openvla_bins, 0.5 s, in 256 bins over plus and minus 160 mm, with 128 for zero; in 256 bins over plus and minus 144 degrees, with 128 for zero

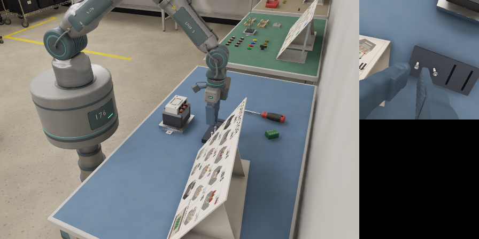R 126 3 1100, -1 86 51, 38 -46 80, 16. Base. Camera 732, -2 -82 -57

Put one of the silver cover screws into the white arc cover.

131 145 137 128 129 129 44 128 128 128
